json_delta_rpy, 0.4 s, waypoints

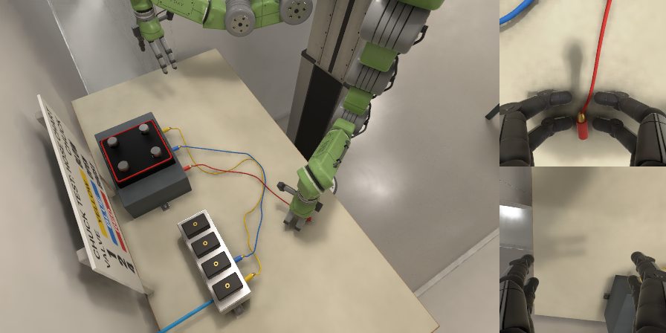R 377 -416 186, 0 0 -100, 0 100 0, 126, tips 18 -74 147, 18 74 147, -18 74 147, -18 -74 147. L 344 285 -3, 0 0 -100, -96 -29 0, 25, tips 18 20 130, 18 -21 130, -18 -20 130, -18 20 130. Base. Camera 700 440 895, -34 -38 -86, -76 65 1

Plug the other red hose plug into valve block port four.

{"right": {"position": {"x": 0.1, "y": 0.3, "z": 0.1}, "rotation": {"roll": 0.0, "pitch": -0.1, "yaw": 0.0}}, "left": {"position": {"x": -0.9, "y": 2.8, "z": -1.4}, "grip": 0.12, "thumb": {"thumb_x": 0.0, "thumb_y": -4.4, "thumb_z": 0.9}, "index": {"index_x": 0.0, "index_y": 5.9, "index_z": 0.0}, "middle": {"middle_x": 0.0, "middle_y": 6.3, "middle_z": 0.9}, "ring": {"ring_x": 0.0, "ring_y": -6.3, "ring_z": 0.9}}, "base": {"forward": 0.0, "left": -0.1, "turn_left": 0.0}}
